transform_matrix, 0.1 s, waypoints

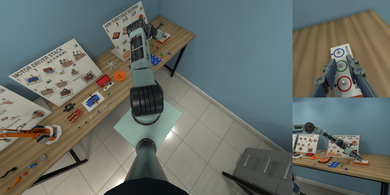R 408 -740 52, -8 -81 -59, -100 8 2, 28. Base. Camera -46 95 735, 23 -28 -93, -78 -63 0
matrix: -0.034 -0.996 -0.078 0.408 -0.585 0.083 -0.807 -0.740 0.810 0.019 -0.586 0.052; gripper: 0.028
base: 0.000 0.000 0.000

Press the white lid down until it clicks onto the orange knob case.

matrix: -0.024 -0.996 -0.085 0.407 -0.598 0.082 -0.798 -0.740 0.801 0.032 -0.597 0.038
